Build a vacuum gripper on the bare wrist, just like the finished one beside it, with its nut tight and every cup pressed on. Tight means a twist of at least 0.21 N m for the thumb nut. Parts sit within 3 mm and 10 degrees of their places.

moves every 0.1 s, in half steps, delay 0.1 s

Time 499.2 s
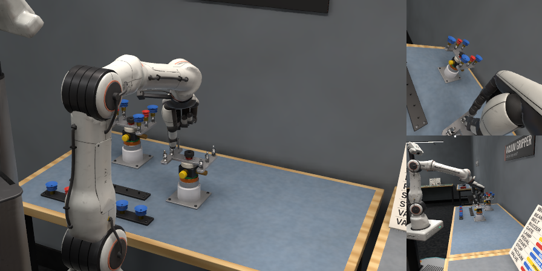C524 R476684649500600505491495599000t522553676i523581677m509562598r486558588l470557579e442600522

Rt500499500i500501500m500500501
Rt500495501i500505501m500500503r500500503l500499502
Rt500490501i499509501m500500506r500499505l500499505
Rt500490501i499509501m500500506r500499506l500499505
hold
Rm500500502
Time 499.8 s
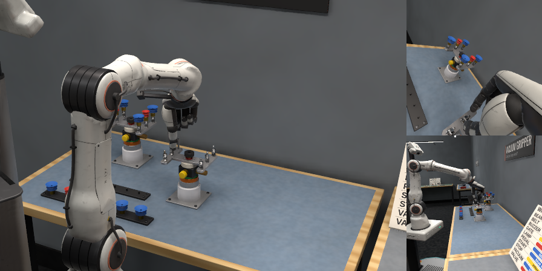C524 R476684649500600505491495599012t522543677i522591679m509562605r486557594l470555584e442600522

hold
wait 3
R502488498
R502478498
R500466498
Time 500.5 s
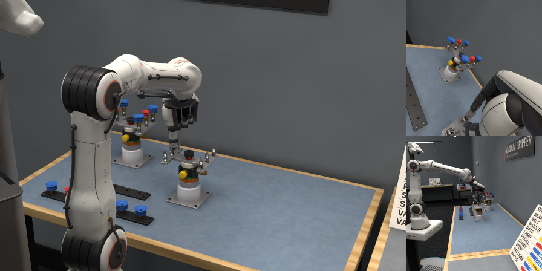C524 R476683649500600505491495599013t522542677i522591679m509562606r486557594l470555584e441600521

R492462501
R468466512500506500500
R437478520498516500500
R415492526498520500500
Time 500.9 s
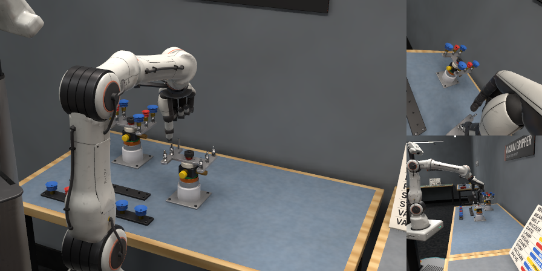C524 R469676652500600504497496600013t522542677i522591679m509562606r486557594l470555584e440600520

R405500526498522500500
R401504527498524500500
R401500527500522500500
R402498529500522500500
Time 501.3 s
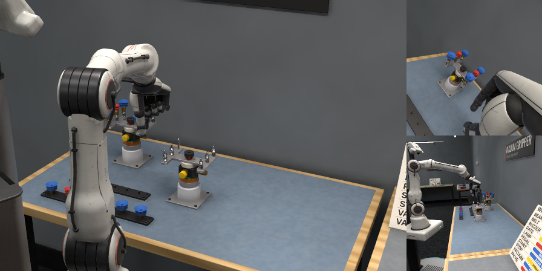C524 R448676658500600502514498599013t522542677i522591679m509562606r486557594l470555584e439600521

R402500529498522502500
R401500527498524502500
R401502525498524500500
R401512525498524500500
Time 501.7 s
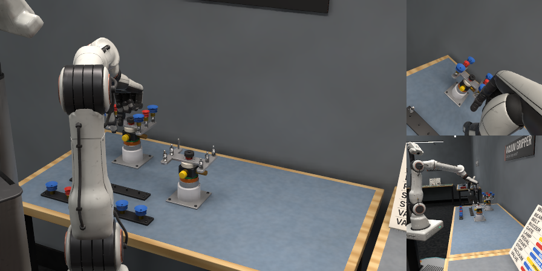C524 R429676664500600501529499596013t522542677i522591679m509562606r486557594l470555584e437601526

R405526526498522502500
R419546525500514502500
R437562522
R452576515
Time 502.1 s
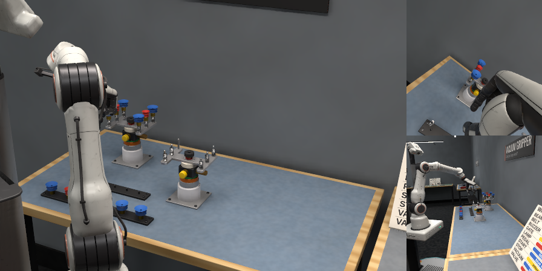C524 R410684670500600500542500591013t522542677i522591679m509562606r486557594l470555584e431603538

R459584510
R461590507
R465584507
R474572505
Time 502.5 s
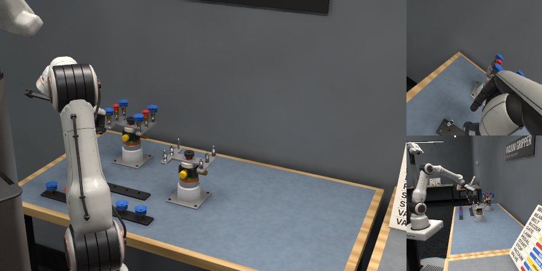C524 R399704673500600500542500591013t522542677i522591679m509562606r486557594l470555584e425608549

R486560503
R496552501
R502546500
R504536497500500500500
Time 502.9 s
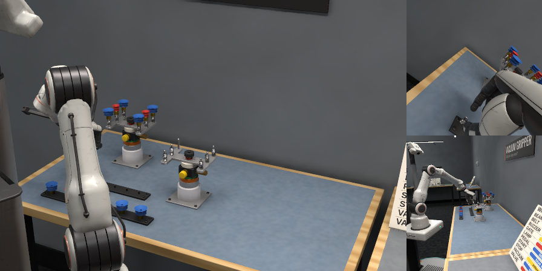C524 R397715673500600500542500591013t522542677i522591679m509562606r486557594l470555584e423610552

R504526497
hold
R504502497
hold
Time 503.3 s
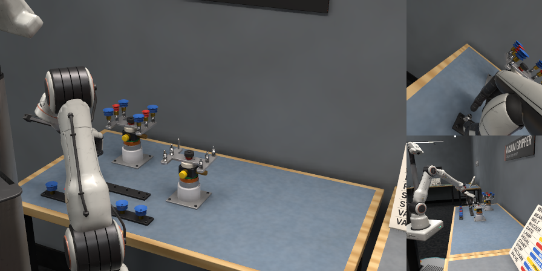C524 R397720673500600500542500591013t522542677i522591679m509562606r486557594l470555584e423611554

hold
R500504500
R500510500
R500514498
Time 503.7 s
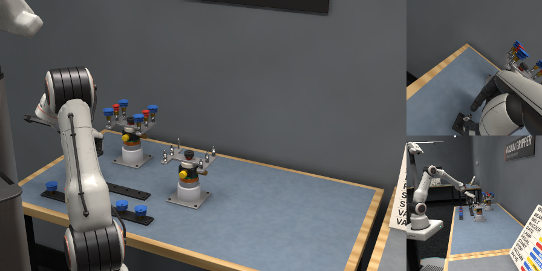C524 R397722673500600500542500591013t522542677i522591679m509562606r486557594l470555584e422611555

R499512496
hold
R500500498
hold
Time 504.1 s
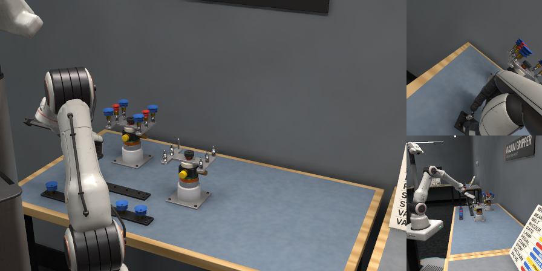C524 R397723673500600500542500591013t522542677i522591679m509562606r486557594l470555584e422611556

hold
Rt500504500i500495500
Rt500506500i501493500
Ri501493500
Rt500505500i501494500
Rt500502500i500498500
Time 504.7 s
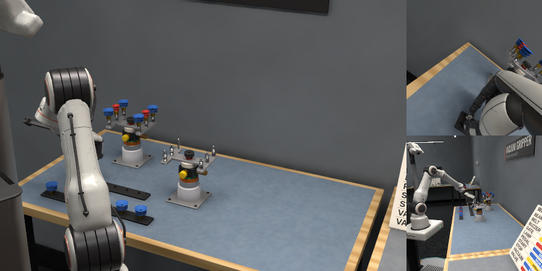C524 R397723673500600500542500591005t522547677i522585679m509562606r486557594l470555584e422611556

Rt500503499i501495499m500500498r500500498l500500499
Rt500503500i500499500m499500500r500500499l500500501
Rt499503500m500500501
Rt499504500i499500500m500500501r500500501l500500501
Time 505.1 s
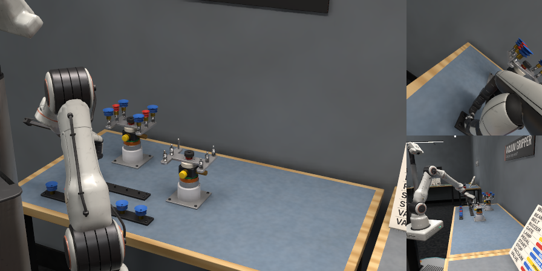C524 R397723673500600500542500591001t522549677i523582679m508562605r486557593l470555585e422611556

Ri500499499
Ri500499499
Rt499504499i500499499
hold
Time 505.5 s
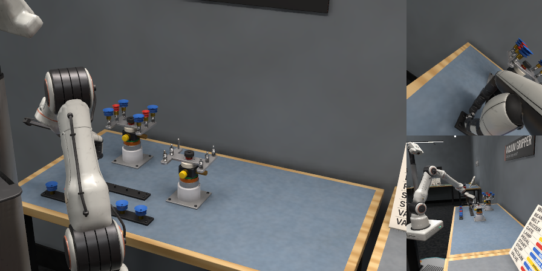C524 R397723673500600500542500591001t522550677i522582678m509562606r486557594l470555585e422611556

hold
Ri500498499
R502494500t499504498
R502488500
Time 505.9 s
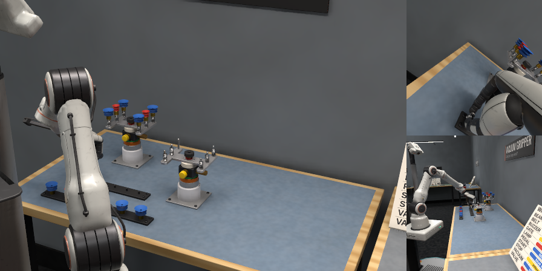C524 R397723673500600500542500591000t521551677i522582678m509562606r486557594l470555585e422611555

R502480500i500498500
R502470498t501502499i500499499
R506460497t501503500i500497499m500500497r500500498l500500498
R514452497t501502500m500500496r500500496l501500496
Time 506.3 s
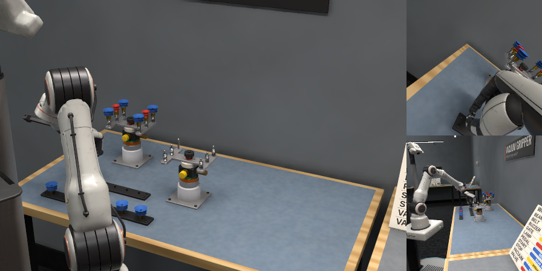C524 R397718673500600500542500591000t520552676i522583678m509562606r486557594l470555585e423610553

R524440496m500500495r500500496
R535422493t501503499m500500496r500501497l500501497
R546408493
R550404493m500499498r500501498l500501498
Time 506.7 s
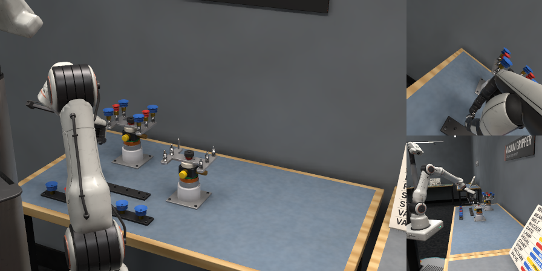C524 R403704672500600500542500591000t521551676i522582678m509563600r486558589l470556581e428606546

R550404493
R549404491
R557410489500498500500
R569426487500494500500
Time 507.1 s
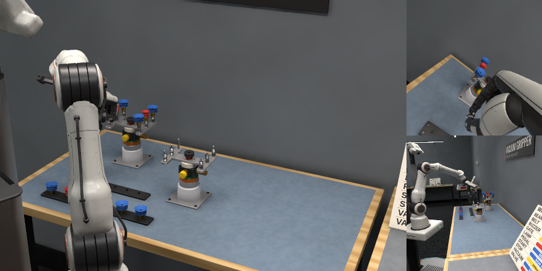C524 R414683671500600500542500591000t521551676i522582678m509562599r486558588l470557579e432603538

R581448489498486498500
R592472489498480498500
R597490488500476500500
R601500485500476500500
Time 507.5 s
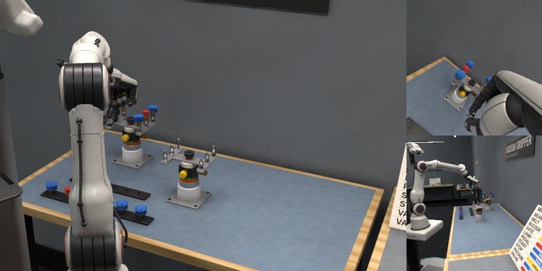C524 R432674668500600499530500595000t521551676i522582678m509562599r486558588l470557579e437602532

R603502483500476500500
R600502479500476500500
R602498479502476500500
R604498478502476500500
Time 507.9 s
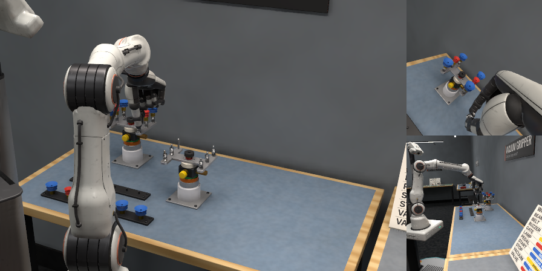C524 R454675665500600499512501599000t521551676i522582678m509562599r486558588l470557579e441601530

R604500478500478500500
R604500478500478500500
R584506480500480498500
R546518487500488498500
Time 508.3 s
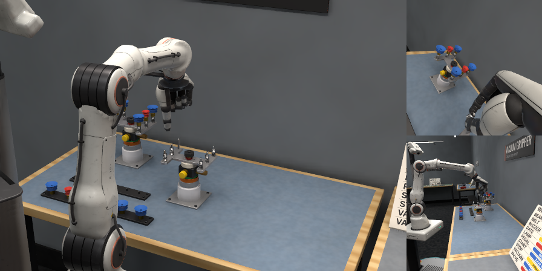C524 R476675661499600500495500600000t521551676i522582678m509562599r486558588l470557579e446602532

R515524495
R504520497
R500510498
hold
